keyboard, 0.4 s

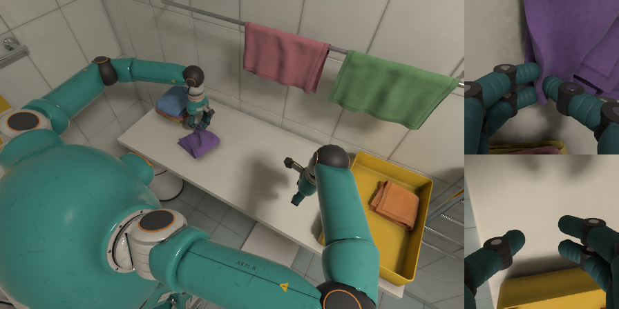R 183 679 384, -6 97 25, 56 -18 81, 28, tips 0 -23 146, 12 22 147, -12 22 147. L -143 766 734, -1 100 -1, -71 -1 -70, 1, tips 0 9 144, 12 -9 145, -12 -9 146. Base. Camera 1667, -2 79 61, 100 2 0

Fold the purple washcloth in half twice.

L> d4 r13 s3 i1 j1 x1
